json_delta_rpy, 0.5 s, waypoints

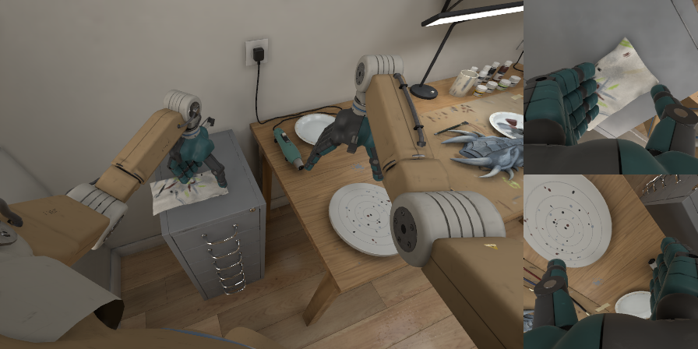R 638 24 166, 0 0 -100, 0 100 0, 156, tips 0 -96 181, 43 93 184, 14 93 184, -14 93 184, -43 93 184. L 512 459 47, 0 3 -100, 0 -100 -3, 96, tips 0 86 180, 43 -36 184, 14 -36 184, -14 -36 184, -43 -36 184. Camera 96 38 678, 60 27 -76, 42 -91 0

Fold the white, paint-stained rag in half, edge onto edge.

{"right": {"position": {"x": 0.3, "y": 0.7, "z": -0.9}}, "left": {"position": {"x": -1.9, "y": -0.7, "z": -4.0}, "rotation": {"roll": 0.0, "pitch": 0.3, "yaw": 3.0}, "grip": 0.64, "thumb": {"thumb_x": 0.0, "thumb_y": -2.0, "thumb_z": 0.0}, "index": {"index_x": 0.0, "index_y": -7.0, "index_z": 0.0}, "middle": {"middle_x": 0.0, "middle_y": -7.0, "middle_z": 0.0}, "ring": {"ring_x": 0.0, "ring_y": -7.0, "ring_z": 0.0}, "little": {"little_x": 0.0, "little_y": -7.0, "little_z": 0.0}}}
